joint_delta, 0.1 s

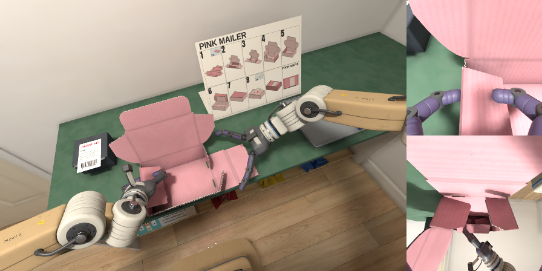R joints 63 41 -91 69 -38 37 -58, 425 -162 69, 0 82 -57, -100 0 0, 126, tips 0 -102 126, 0 102 129. L joints 59 19 -95 98 -38 -71 -135, 464 94 57, 71 -5 -70, 0 -100 8, 37, tips 0 30 127, 0 -23 131. Torso joints 553. Base. Camera 179 -48 610, 55 -12 -83, -31 -95 -7

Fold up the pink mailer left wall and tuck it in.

R478471512498520471512500t500500500i500501499 L500493489487506502498498t500501503i500503500 B500500500
